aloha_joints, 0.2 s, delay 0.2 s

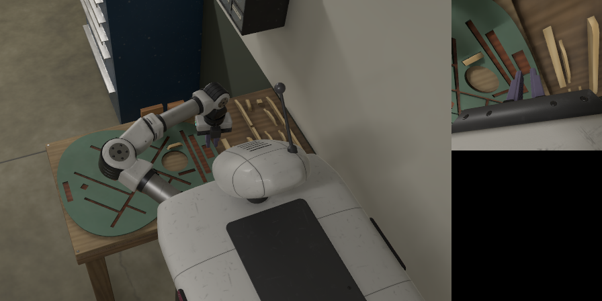R joints -45 106 84 119 73 88 -63, 639 -117 55, 0 1 -100, -20 -98 -1, 15. Torso joints 580. Base. Camera -342 364 1404, 54 -30 -78, -40 -91 7
[-0.788, 1.859, 1.464, 2.074, 1.272, 1.528, -1.091, 0.13, 0.580, 0.000, 0.000, 0.000]

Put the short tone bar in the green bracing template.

[-0.614, 1.907, 1.490, 2.104, 1.241, 1.469, -1.437, 0.13, 0.580, 0.000, 0.000, 0.000]
